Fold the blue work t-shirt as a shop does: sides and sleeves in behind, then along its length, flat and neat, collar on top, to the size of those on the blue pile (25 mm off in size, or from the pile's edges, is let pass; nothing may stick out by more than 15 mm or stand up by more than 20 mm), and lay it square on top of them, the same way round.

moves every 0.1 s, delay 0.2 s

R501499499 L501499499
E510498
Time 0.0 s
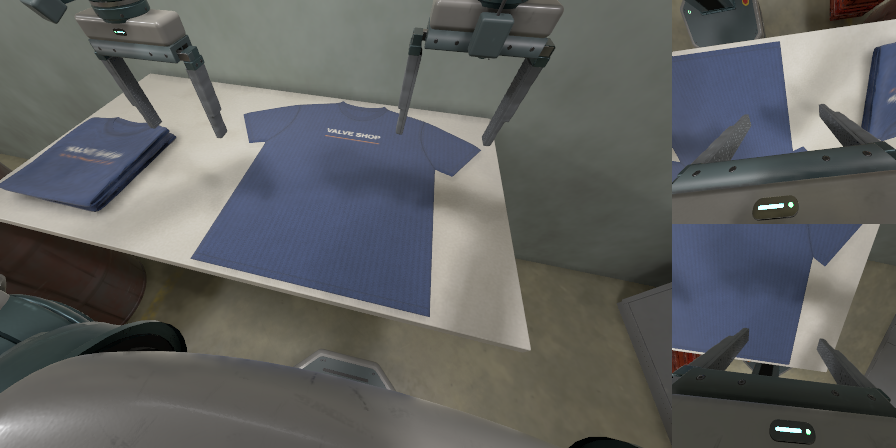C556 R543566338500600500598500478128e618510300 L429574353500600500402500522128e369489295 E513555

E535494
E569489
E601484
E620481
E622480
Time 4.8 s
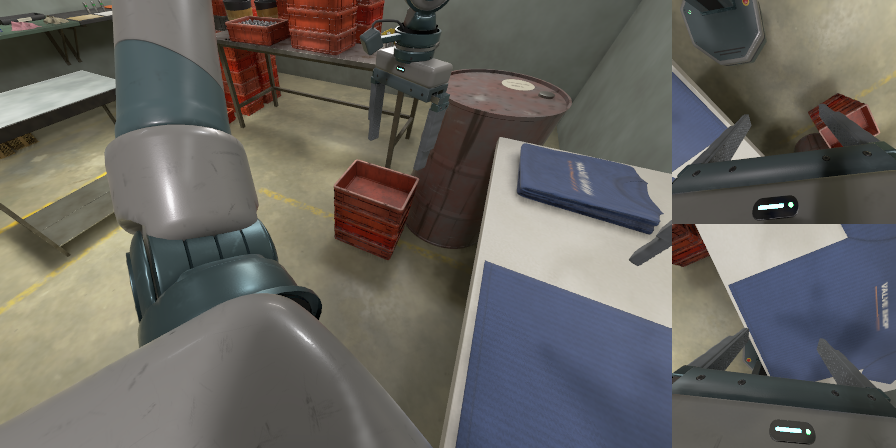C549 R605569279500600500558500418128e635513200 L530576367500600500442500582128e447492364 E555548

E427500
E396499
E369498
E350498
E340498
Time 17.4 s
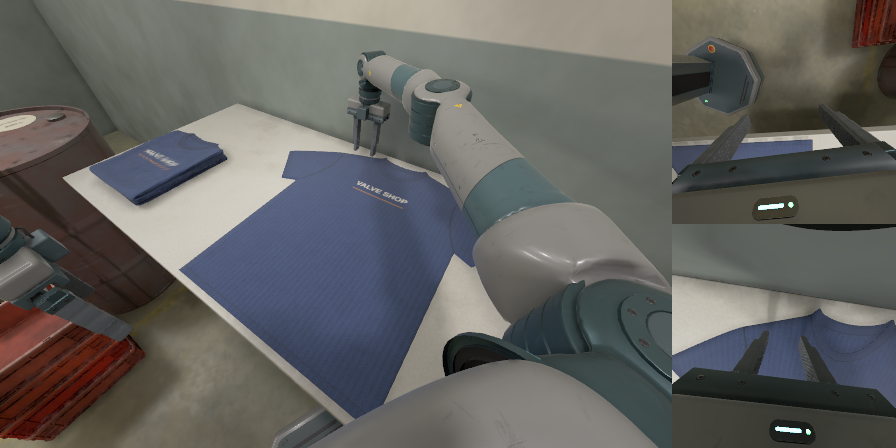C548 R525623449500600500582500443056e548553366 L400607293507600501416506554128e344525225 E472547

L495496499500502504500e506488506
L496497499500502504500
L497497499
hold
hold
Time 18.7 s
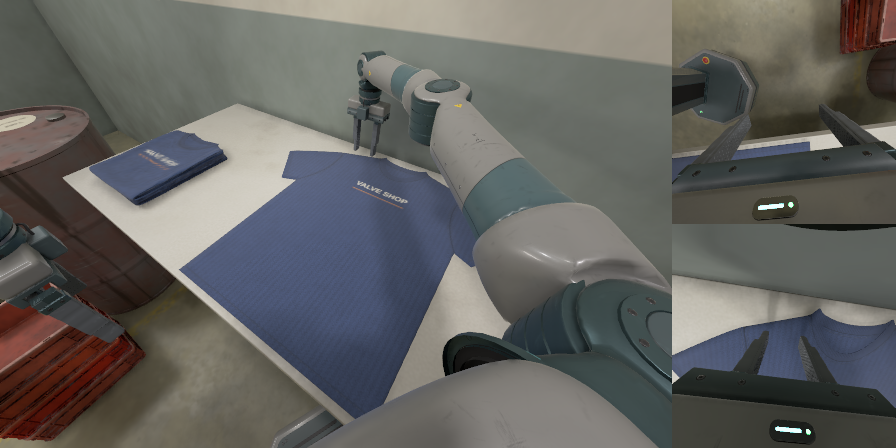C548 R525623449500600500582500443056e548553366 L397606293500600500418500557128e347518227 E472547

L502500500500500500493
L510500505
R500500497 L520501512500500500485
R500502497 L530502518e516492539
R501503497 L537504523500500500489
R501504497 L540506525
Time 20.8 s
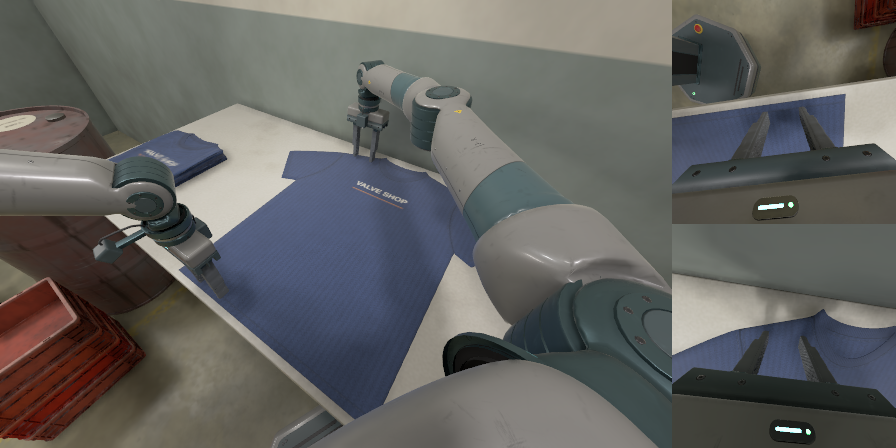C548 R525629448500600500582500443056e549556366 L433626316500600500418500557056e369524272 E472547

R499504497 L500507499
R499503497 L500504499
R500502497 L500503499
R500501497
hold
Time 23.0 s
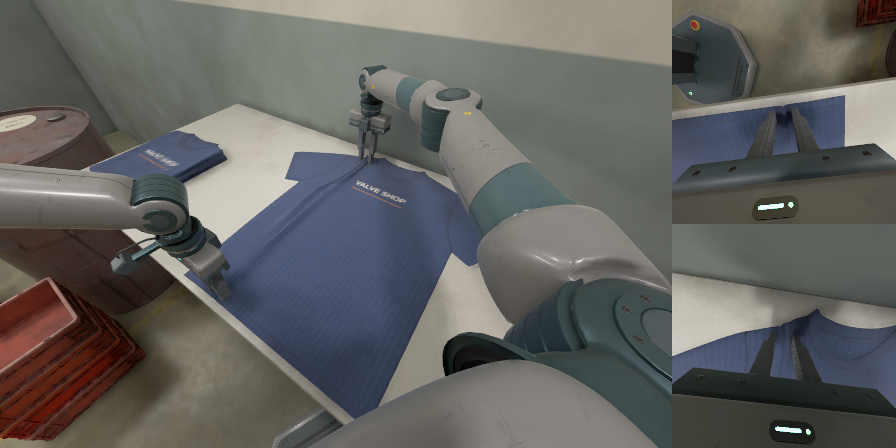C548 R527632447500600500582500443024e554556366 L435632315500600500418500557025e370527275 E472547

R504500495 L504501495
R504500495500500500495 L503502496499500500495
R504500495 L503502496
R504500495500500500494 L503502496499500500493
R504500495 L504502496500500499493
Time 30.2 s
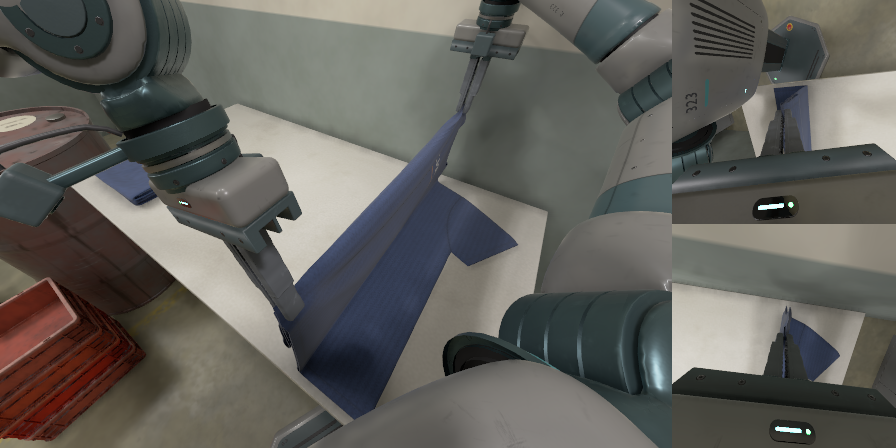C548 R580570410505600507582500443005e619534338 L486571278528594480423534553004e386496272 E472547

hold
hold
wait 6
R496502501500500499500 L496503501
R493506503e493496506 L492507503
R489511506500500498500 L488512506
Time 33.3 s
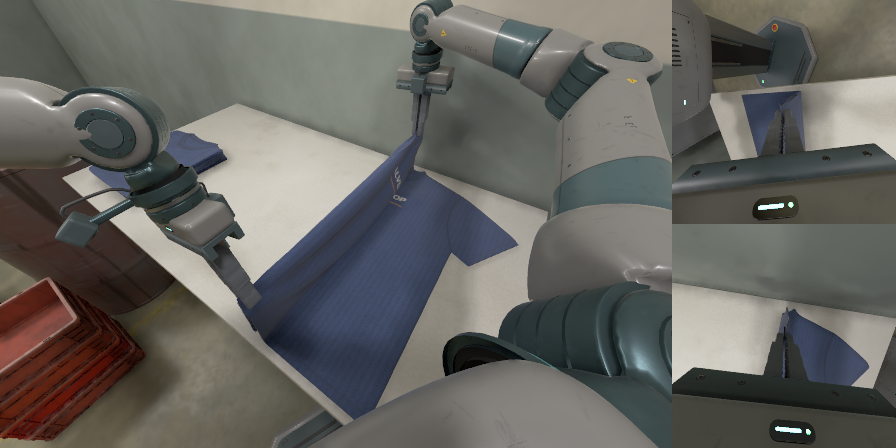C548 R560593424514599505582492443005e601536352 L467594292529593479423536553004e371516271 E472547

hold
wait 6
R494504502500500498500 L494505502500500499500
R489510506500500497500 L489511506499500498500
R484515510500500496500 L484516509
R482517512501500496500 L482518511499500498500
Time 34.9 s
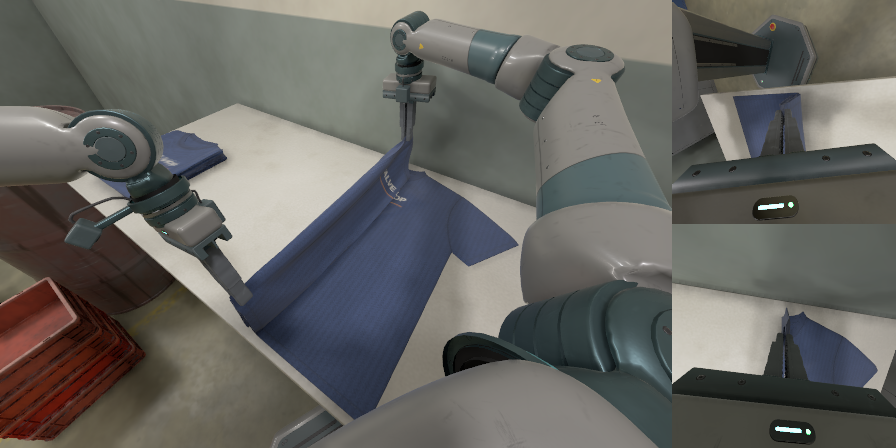C548 R553600429519598505581487443005e592538357 L460601297532592478424539552004e366524270 E472547

R482518511501500496500 L482519510
R482518511501500496500 L482519511499500498500
R482518511502499496500 L482518511
R483518511502499496500 L482519510499500499500
R482518511501499496500 L482518510499500499500
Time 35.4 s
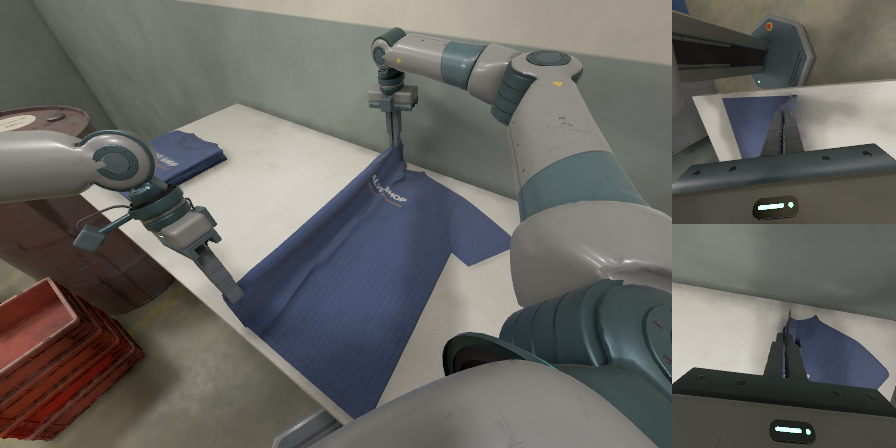C548 R546608434523597506581484444005e581541361 L454608301534591476425541552004e363531268 E472547

R482517511501500496500 L482519510499500498500
R482518511501500496500 L482518511499500498500
R482517511 L482519510499500498500
R482518511501499497500 L482518510
R483517511501499496500 L483519510499500499500
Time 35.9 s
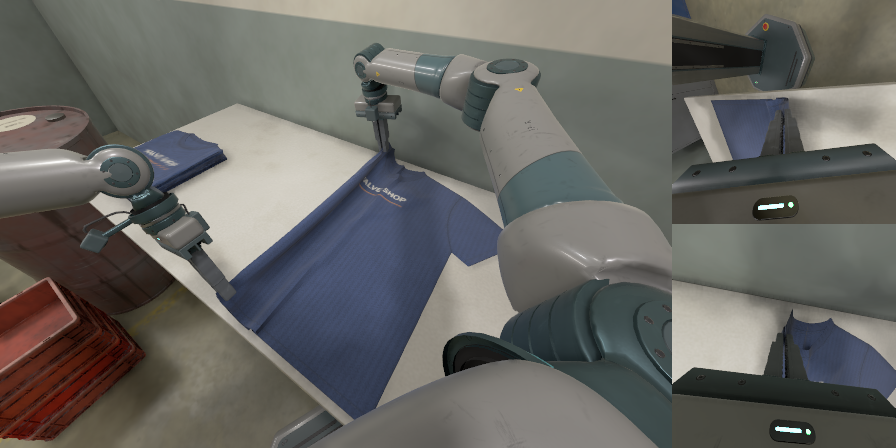C548 R539615438528596507580481444005e570545364 L447616306536590475426544551004e360538267 E472547

R482517511501499496500 L482519511499500499500e499514501
R482518511501499496500 L482519511499500498500
R483517511501499496500 L482518510499500498500
R485515509 L485516509
R487512508 L487513507
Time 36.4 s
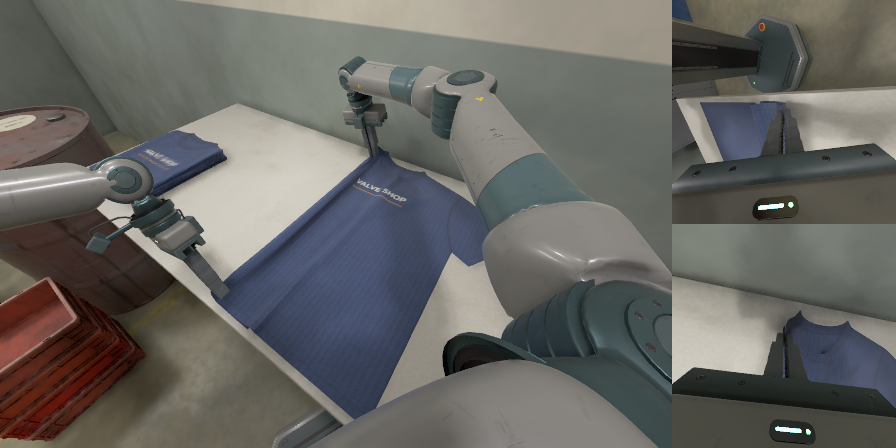C548 R532623443532594507580477445005e556550366 L440624311538589473427546550004e359544267 E472547

R490509506 L490510506
R492506504 L492506504
L494503503
hold
hold
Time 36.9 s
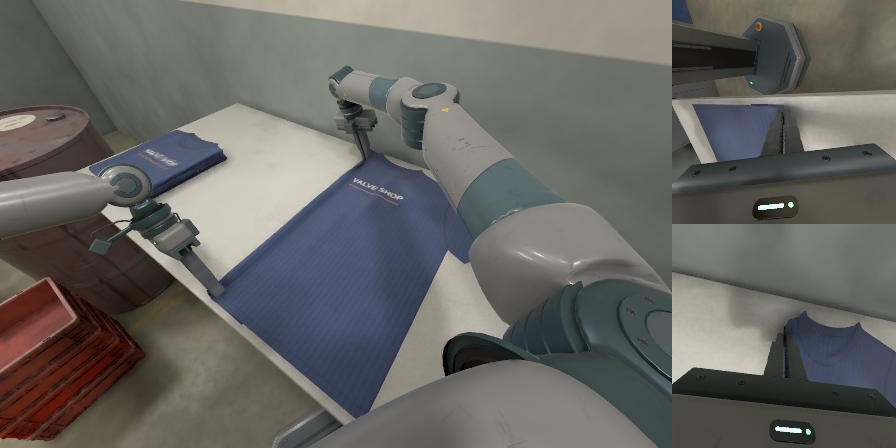C548 R528628447534594508580476445005e543555366 L435629314539588473428547550004e359548266 E472547

L500500499
hold
hold
hold
R498498498500500500510 L498497500500500500510
R496496499500500500521 L497495501500500500522
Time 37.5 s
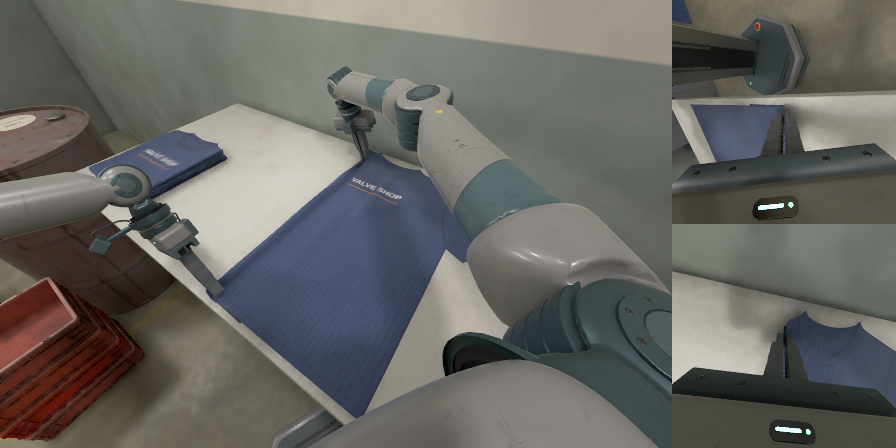C548 R527629448534594508580476445005e542555366 L434629315539588473427547550004e359549267 E472547

R494493500 L495493503
R492491502500500500514 L493492504500500500514
R492489503 L492490504
R491489502 L490488505500500500512
R493491500 L489483506
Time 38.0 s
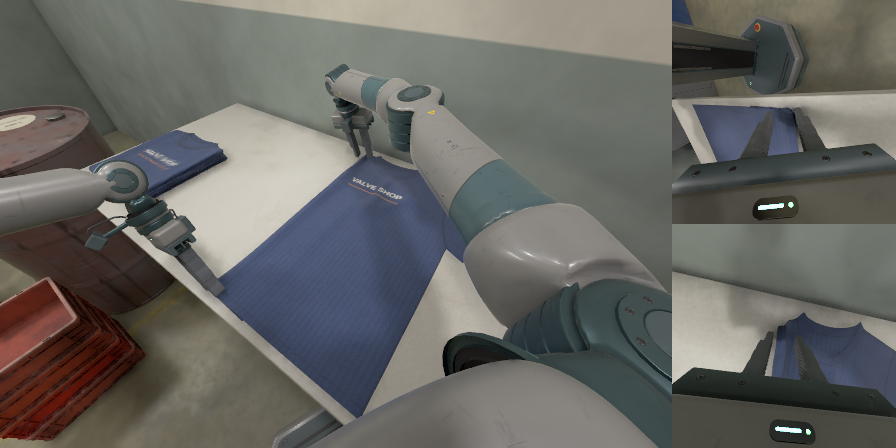C548 R525627449534594508580476445040e538555365 L433628316539588473427547550040e359548266 E472547

R494492497501500500512e476503495 L489476507501500501504e502486499
R492487496502500501500e504492501 L489469507504500506500e502475499
R490478494503500503504 L491464506508500511500e504462498
R488466489502501508500 L495461503511500516500e506455497
R488459484501501511500 L498462501512500517500
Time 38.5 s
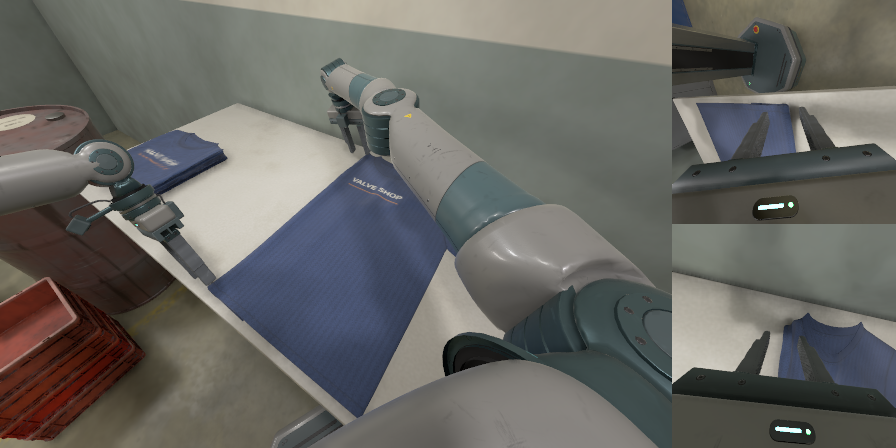C548 R521624450533594508580476445056e527556363 L429620318536590475426544551056e359544265 E472547

R491465485500501510500 L500471499509500513500
L500483499
R497490494
hold
hold
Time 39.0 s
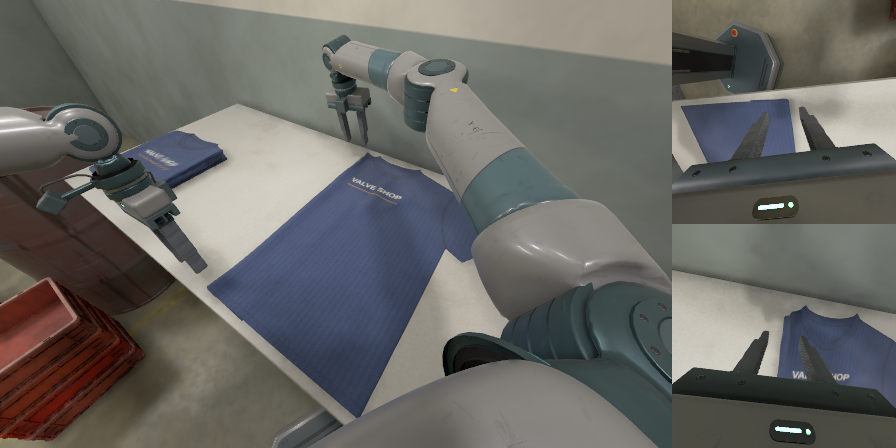C548 R517612447524597510581486444056e543545366 L427608319520597486420524555056e360529264 E472547

hold
hold
hold
R501499497
L500499499
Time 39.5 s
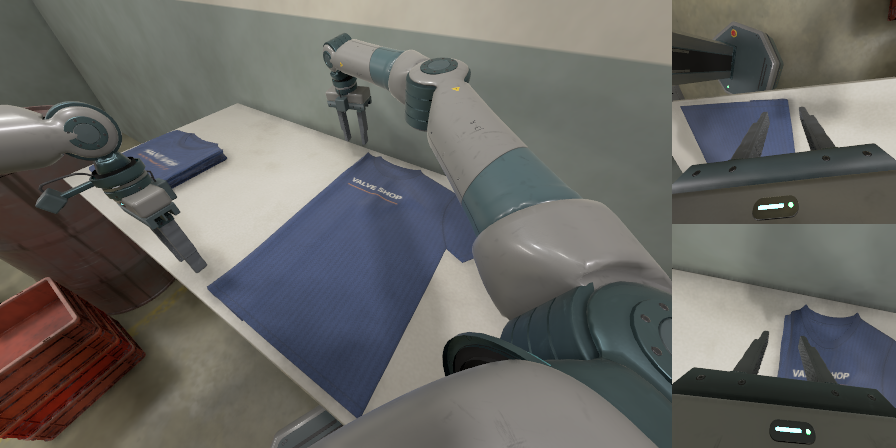C548 R517611446523597509581486444056e544545366 L427608319520597486420524555056e361528264 E472547

hold
hold
hold
hold
B497498504
B486493515
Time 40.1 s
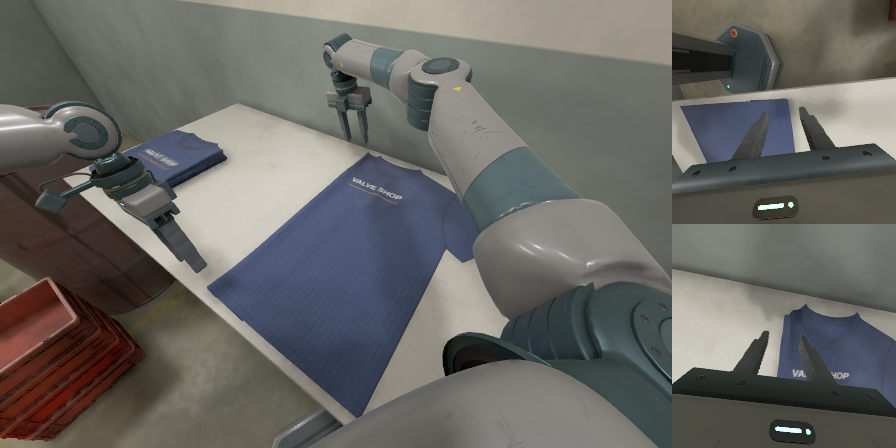C548 R517611446523597509581486444056e545544366 L427608319520597486420524555056e361528264 E472547

R501498497 B472485530
B460478543
B453474550
B451473553
B455475550
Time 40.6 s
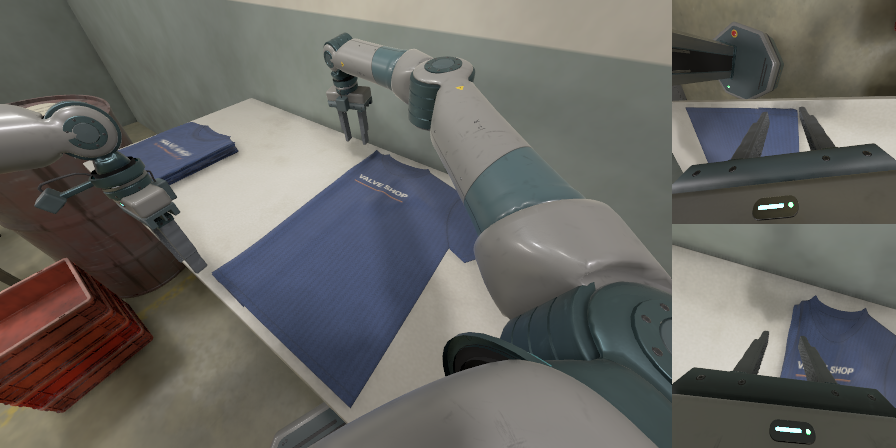C548 R518611445524597509581485444056e547544364 L428608318520597486420525555056e362528263 E472547

B464479541
B476486527
hold
hold
hold
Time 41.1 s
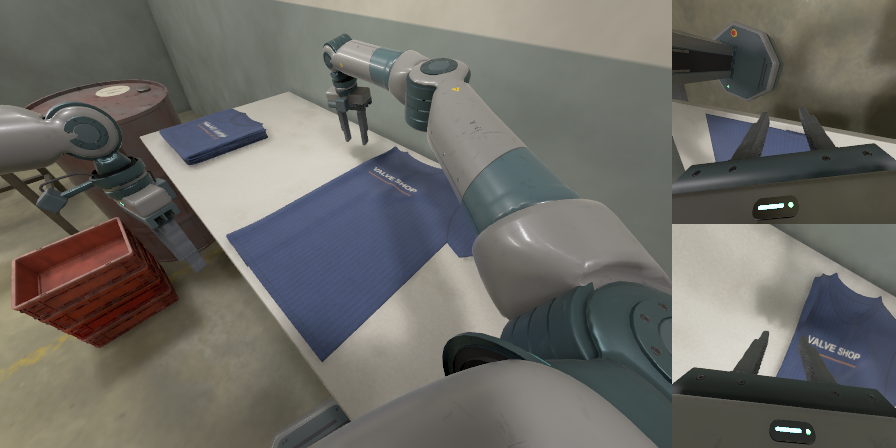C548 R517611447523597509581486444056e543545367 L427608320520597486420524555056e360528265 E472547

hold
hold
L502497497
hold
hold
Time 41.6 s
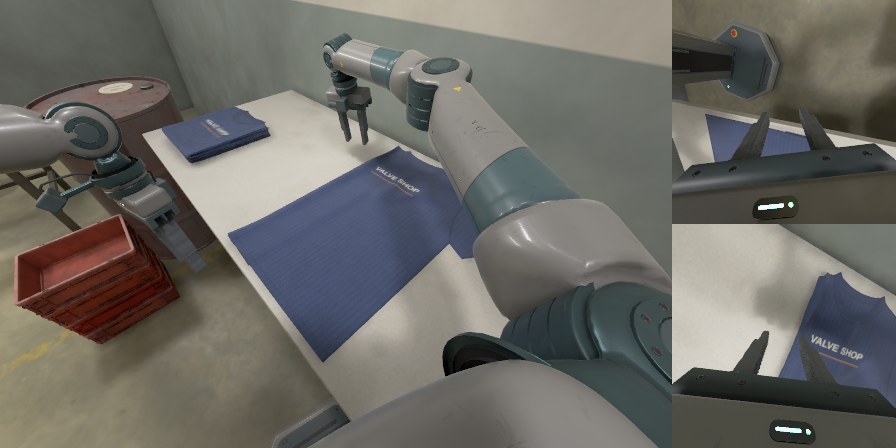C548 R518612446524597509581486444056e545544365 L428608319520597486420524555056e361528264 E472547

hold
hold
hold
hold
hold
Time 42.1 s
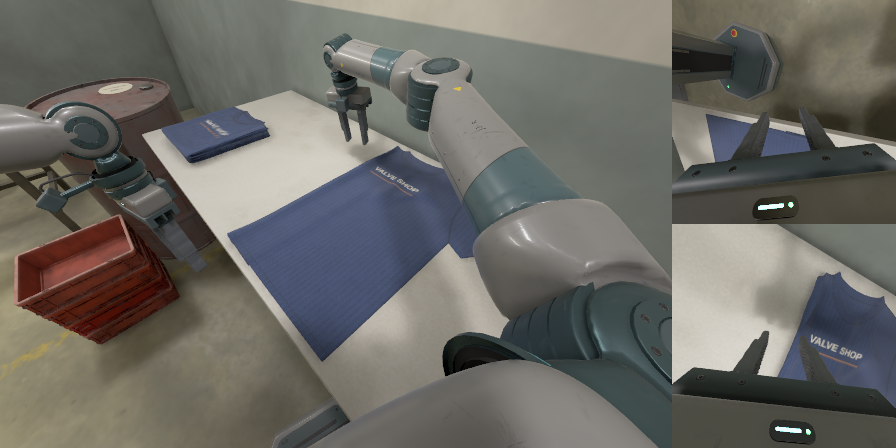C548 R518612446523597509581486444056e545544365 L428608319520597486420524555056e361528264 E472547

R502499497 L501499499
R509497494500501501500 L506498498501501501500
R518496490500502502500 L513497496501502501500
R528494486499503503500 L520496495502503502500
R534494483499504504497 L525496494502504503497
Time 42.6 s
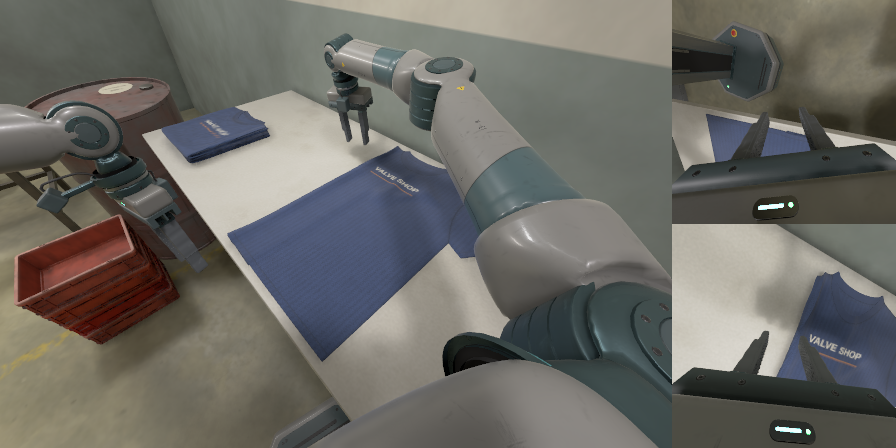C548 R519611445523597509581486443056e547544365 L428608319519597486420524555056e361528264 E472547

R539494481499504505500 L527496493503504503500
R543494479498505505500 L529496493503504503500
R546493478498505505500 L532497492504505503500
R548493476498506505500 L535497491504505504500e522487519
R551494475498506506500 L537499490504506504500e525487521
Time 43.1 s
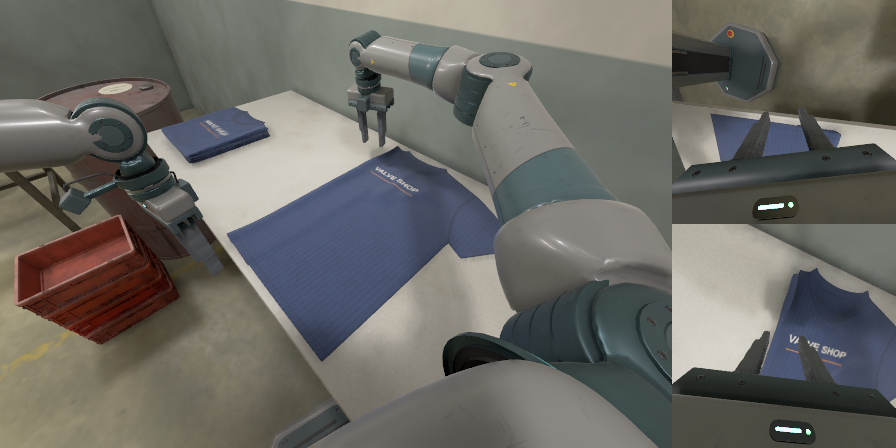C548 R533610439518598507579490439053e567542364 L438607317515598489422519560053e365525268 E472547

R553496474498506506500 L537500489504506504497
R556497473498506506497 L538502489504506504500
R556498473498506506500 L538504488504506504500
R556500472498506506500 L539507488504506504500
R556502472498506506500 L538509487504506504500
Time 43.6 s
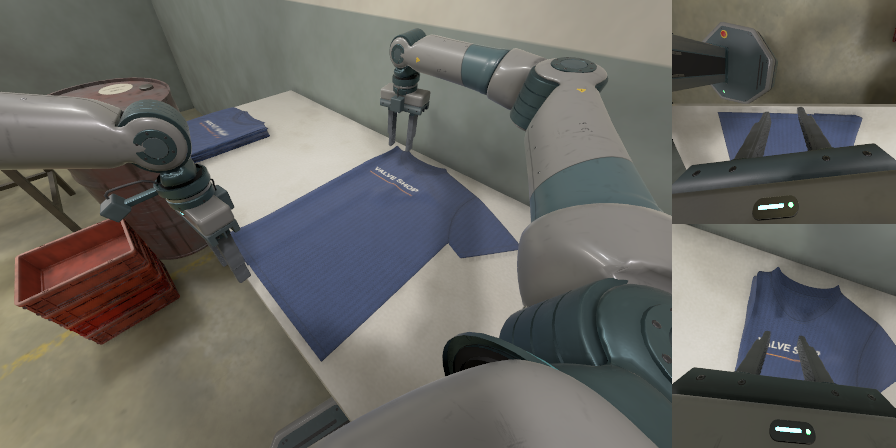C548 R553608430511599504574494433050e591542357 L452607314508599493426511567050e374520276 E472547

R555505472498507506500 L537513487504506504500
R555508473498506506500 L534516487504505504500
R552512474498505505500 L531519488503505503500e535501523
R550515475498504504500 L528522488503504502500
R545520477 L524525490
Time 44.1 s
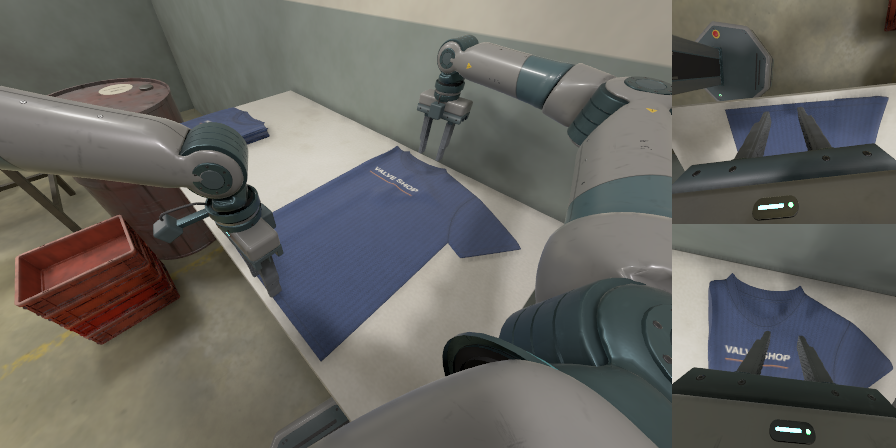C548 R575610420503600501569499427050e612546346 L467612310502600498432503573050e387517286 E472547

R541523479 L520527490
R533528482 L515528492
R527531486 L510527493500500500500
R518532490 L507525496
R511530493 L503522497
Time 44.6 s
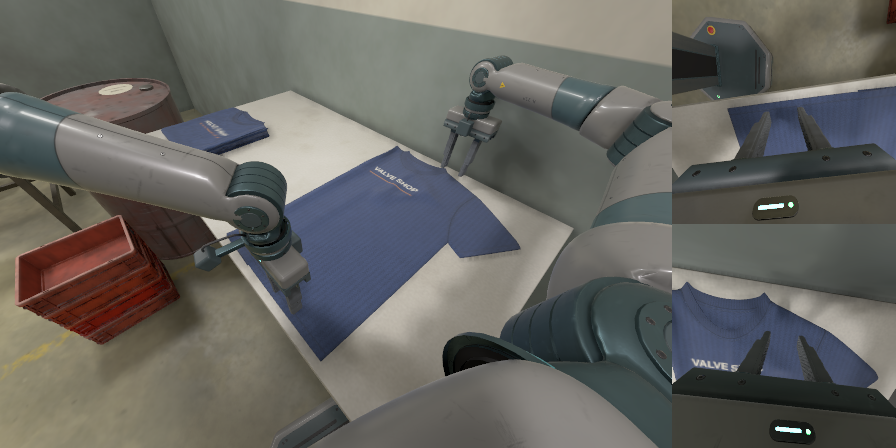C548 R591619412500600500567500425050e625550335 L475622306500600500434500575050e397521293 E472547

R506523495 L501517498
R502515497 L500512498
R500508498 L500508498
R500505498 L500506498
R500503499 L500504499
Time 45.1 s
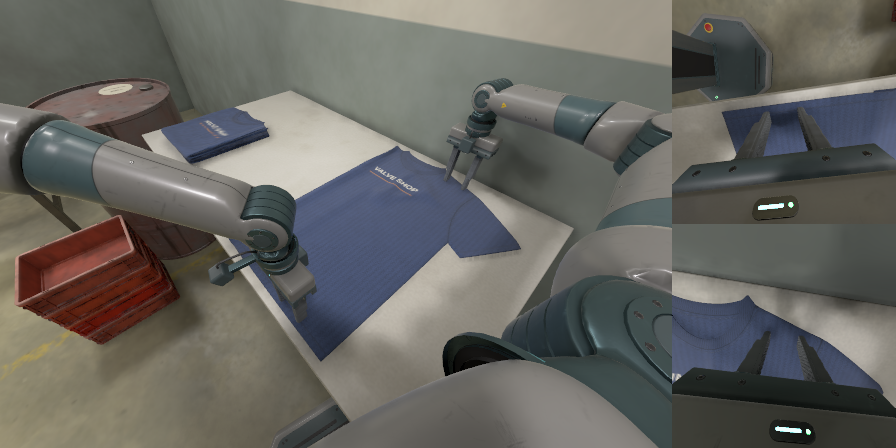C548 R595630410500600500567500425050e628553332 L476630306500600500434500575050e400527296 E472547

R500502499 L500503499
R499501499500500500497 L500501499500500500497
R499500499500500500496
hold
R500499499500500500503
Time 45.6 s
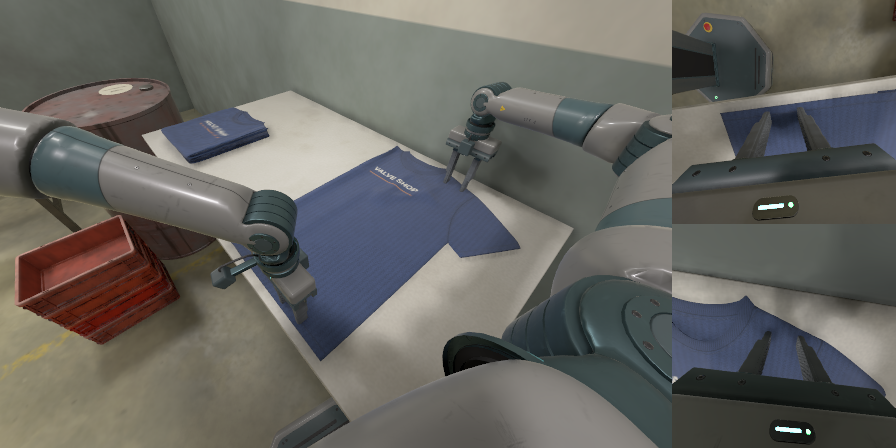C548 R595631410500600500567500425046e628554332 L477631306500600500434500575047e400528297 E472547

hold
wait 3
R500500499 L499501499
R499500499500500500490 L499501499500500500493
R499501500500500500490e497497503 L499501500e501502501
R498500500 L498501501500500500490e500499500
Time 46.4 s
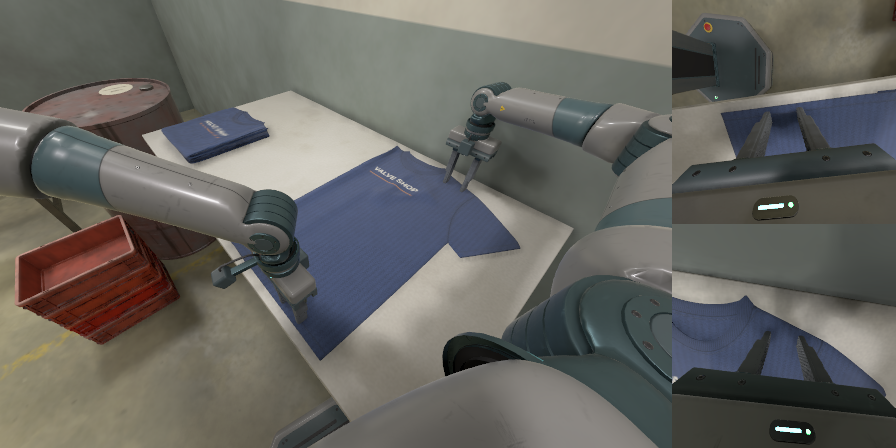C548 R596631411500600500567500425049e628554332 L477631306500600500434500575047e400528297 E472547

R497500501500500500497 L497501502
R497500502500500500490 L497501502501500500493
R497500502500500500495 L497501502
R497500502500500500497 L497501502500500500496
R497500502 L496501503
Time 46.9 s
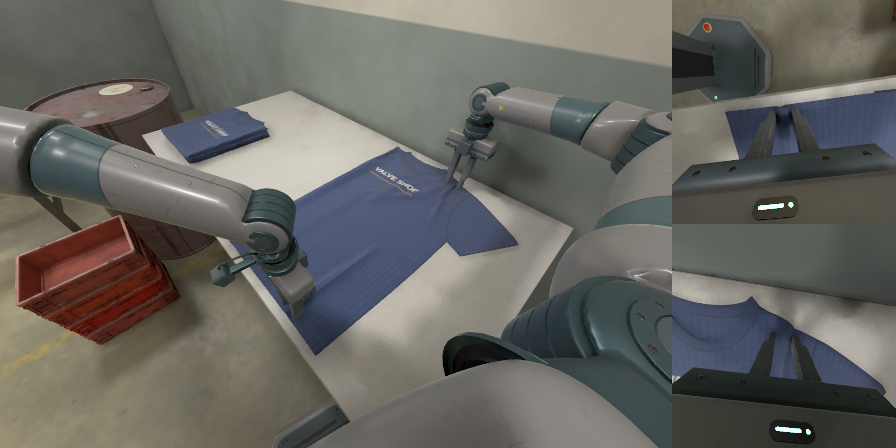C548 R595631411500600499567500425029e627553333 L476631307500600500434500575031e400527297 E472547

R497500502501500500490 L496501503500500500495
R497500502 L496501503
R497500502500500500495 L496501502501500500495
R497500502 L496501502
R497500502500500500495 L496501502500500500494
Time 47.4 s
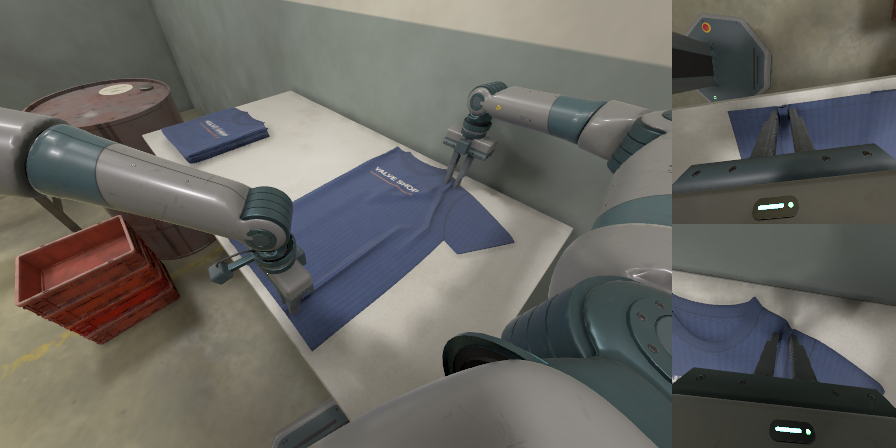C548 R594631412500600500567500425016e627553334 L475631308500600500434500575017e399528297 E472547

R497500502 L496501503
R497500502501500500497 L497501503500500500497
R497500502 L497501502
R497500502500500500495 L497501502
R497500502 L497501502
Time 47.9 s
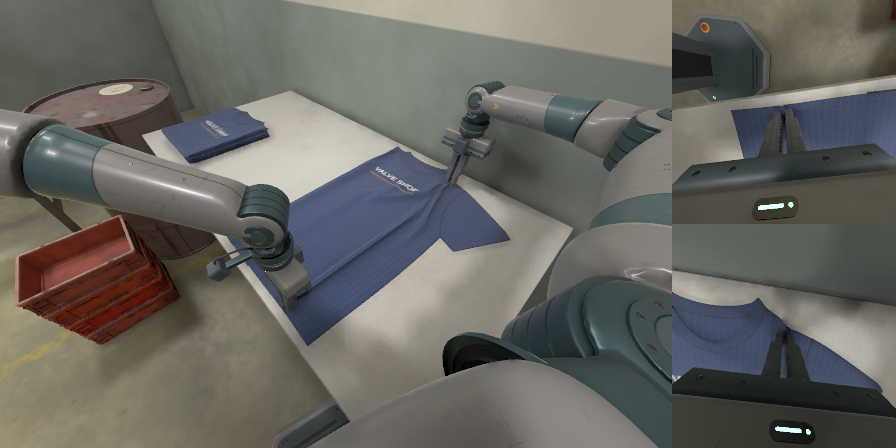C548 R593631414500600500567500425008e625553335 L474631309500600500434501575008e398528296 E472547

R498500502 L497501502
L497501501
hold
hold
hold
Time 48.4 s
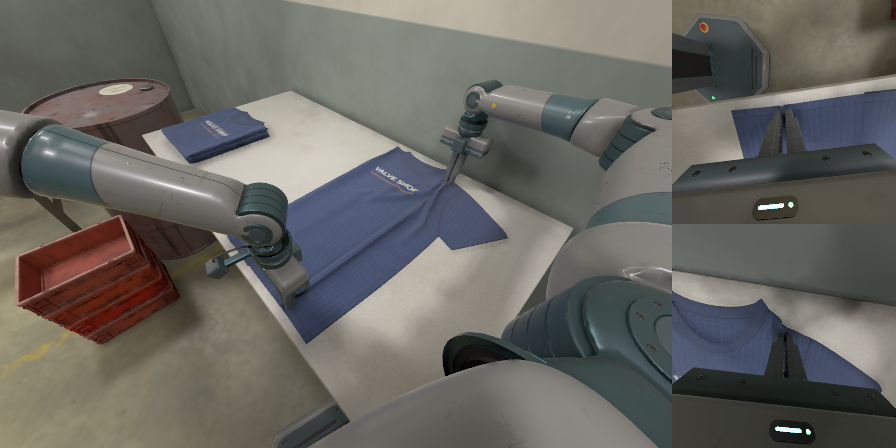C548 R592631414499600500567500425004e624553336 L473631310501600500434501575008e397528296 E472547

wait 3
R499497500501500499500 L498498499500499501500
R498493501 L497494500
R495488504502500499500 L494489503501499502495
R492483508503500500500 L492485507
R489479511504500501500 L488480510
R486476514505500502500 L486477513502500501500
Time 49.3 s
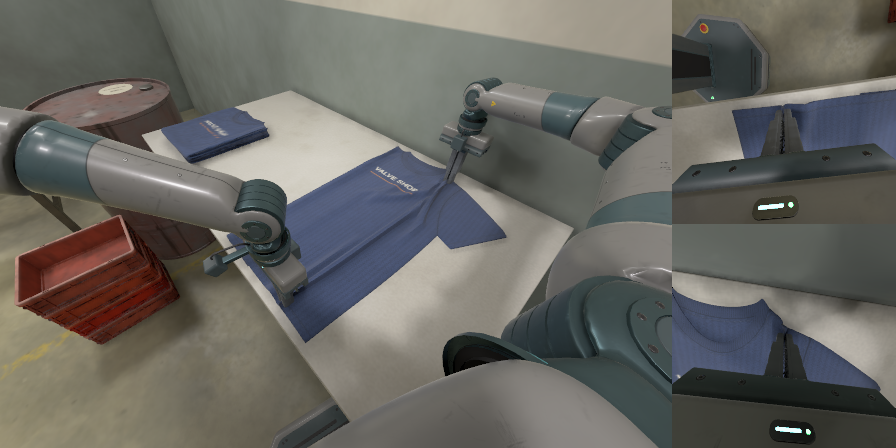C548 R591630415500600501567500425004e624552336 L472629310499600500433499575004e397527295 E472547

R484474516505500503500 L483474516502500502500
R483471518506500503500 L482472518503500503500
R482469520506500503500 L481470519
R482468520507500502500 L481469519503500503500
R481468520507500502500 L481469520e493481488
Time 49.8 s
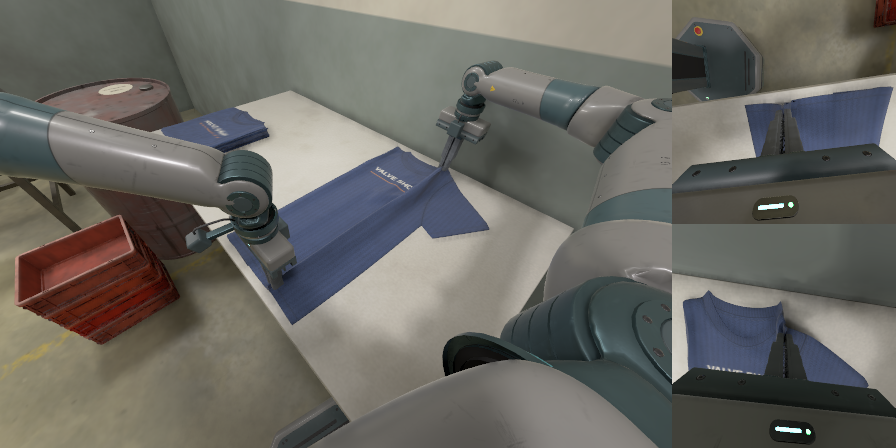C548 R586620422497600507566507426004e622550338 L467620316497600502433496574004e394521292 E472547

R481468520507501502500 L480470519503500503500
R482470519506501503500e487489510 L482470518
R484473518506501503500 L483472516503500502500
R485475516506500502500 L485475515502500502500
R488479513505500502500 L487480512502500502500
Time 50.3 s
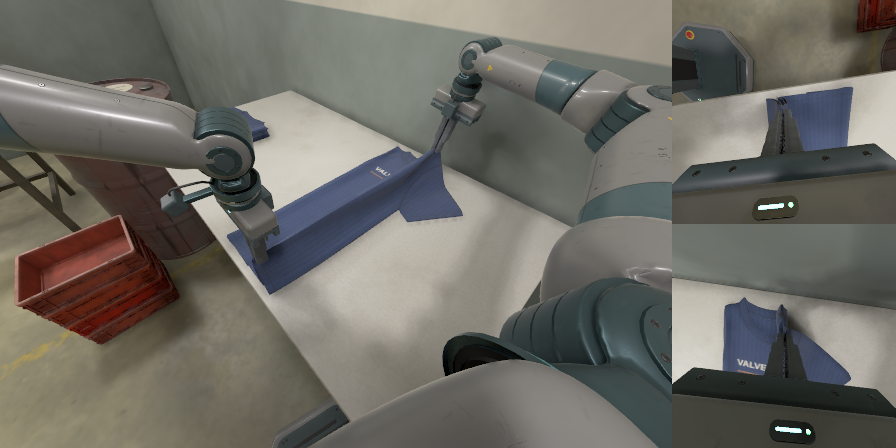C548 R579609430494599515565515426004e618547341 L459609324494600506434492574004e391514287 E472547

R492485508 L491486508
R496491504
hold
hold
hold
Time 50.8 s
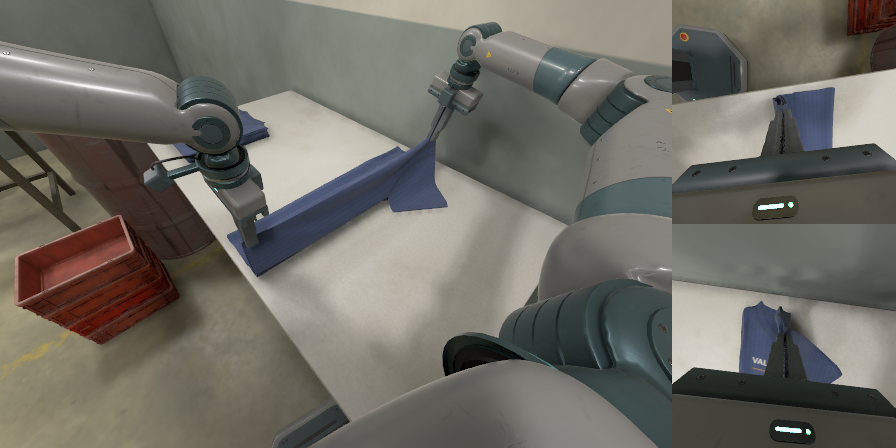C548 R575602434492598520565520427004e616545343 L455602329492599507434489574004e389510284 E472547

hold
hold
R499499499
L499500498
hold
R499498499
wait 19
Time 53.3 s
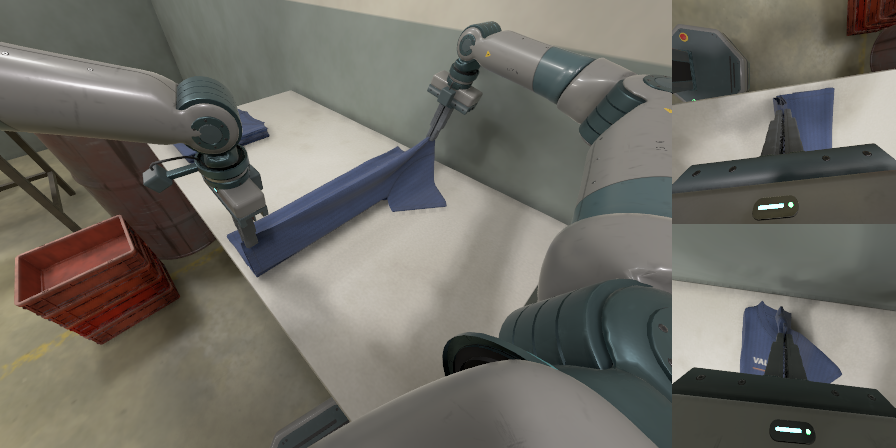C548 R575602434492598520565520427004e615544343 L455603329492599508434489574004e389510284 E472547

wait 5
R497494502501500500500 L497494502
R493489505502500501500 L494489506501500500500
R489483510503500501500 L490483511
R487479513504500502500 L487480513502500500500
R485476516504500502500 L484477515502500501500
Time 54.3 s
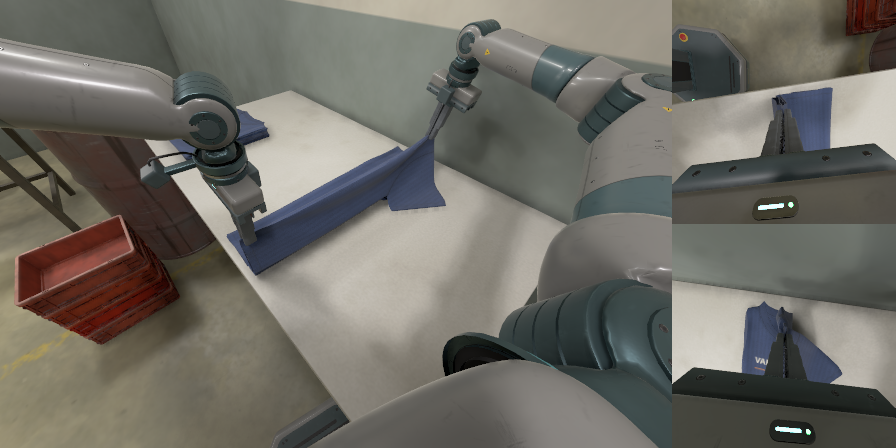C548 R574601436491597521565521427004e615544344 L454601330492599508434489574004e389510283 E472547

R483474517505500502500 L483475516
R482472519505500502500 L482473518502500502500
R481471520505500502500 L481472520502500502500e500490495
R480470521505501502500 L480471520503500502500e501489495
R480469521506501503500 L480471520503500502500
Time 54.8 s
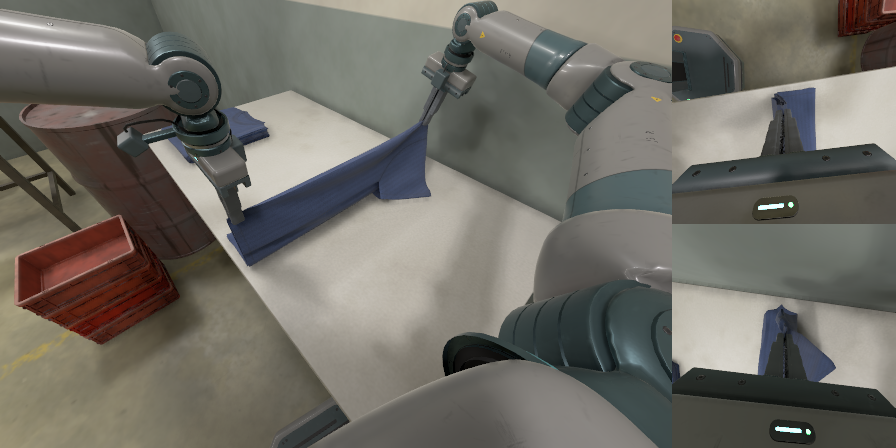C548 R568592442488596526564527428004e610541347 L448592336491599510434487574004e387508281 E472547

R480468521506501503500 L479471520503500502500
R480468520506500503500 L480470520502500502500
R481470520505500502500 L481471520502500502500
R481472519505501502500 L481472519502500502500
R482474518505501502500 L482475517502500502500
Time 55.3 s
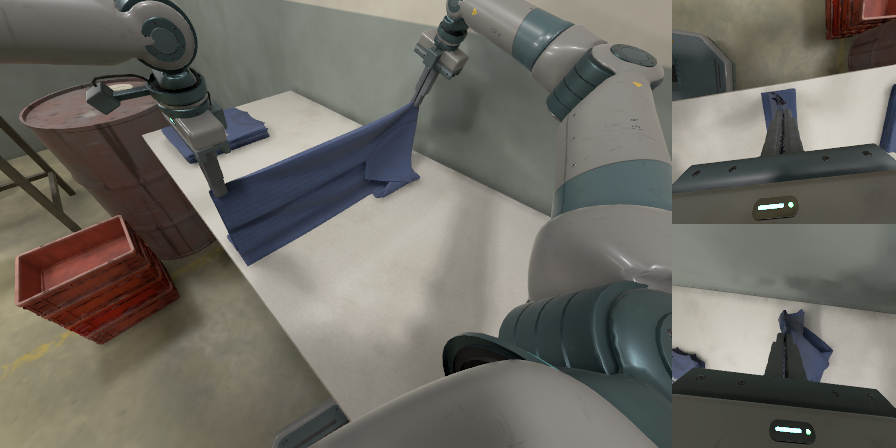C548 R560581451485594532563534430004e602537351 L441581345489599513434483574004e386504278 E472547

R484475516 L483477516502500502500
R485477514504500501500 L486479514502500502500
R488480512504500501500 L488482511502500502500e506495500
R492487508 L492487507
R495492503
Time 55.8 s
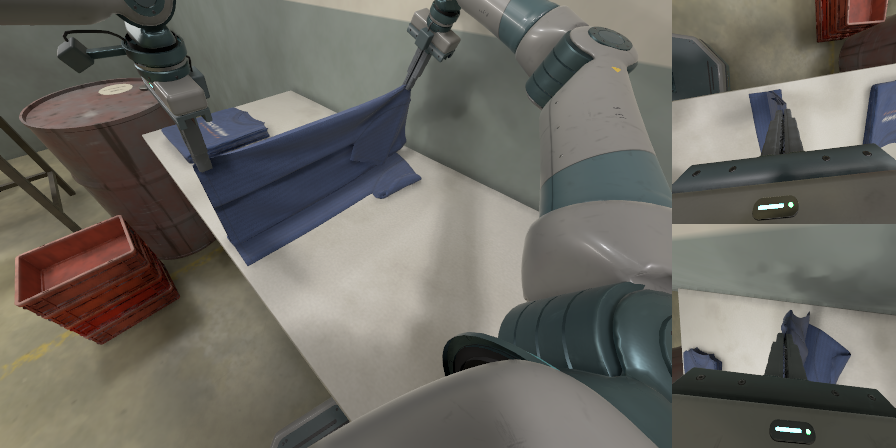C548 R554571458483591537561539431004e592533355 L434572352487598514435481573004e387502277 E472547

hold
hold
hold
hold
hold
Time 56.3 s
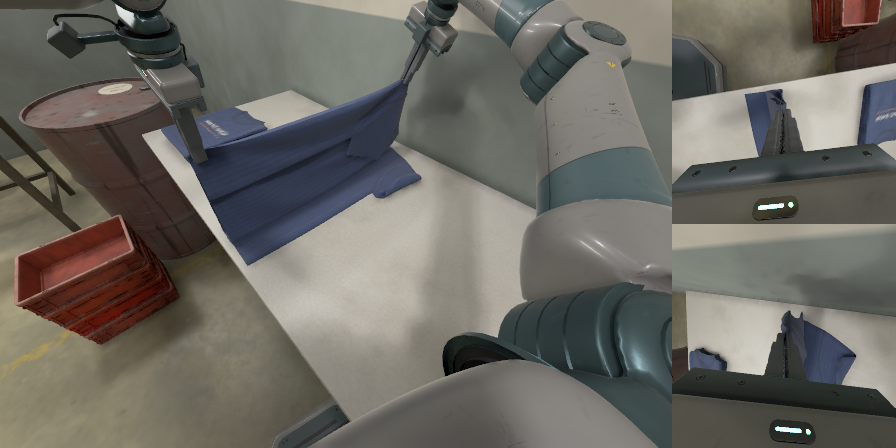C548 R552569460483591539561541432004e590531356 L433569354486598515435479573004e388500277 E472547

hold
hold
hold
hold
hold
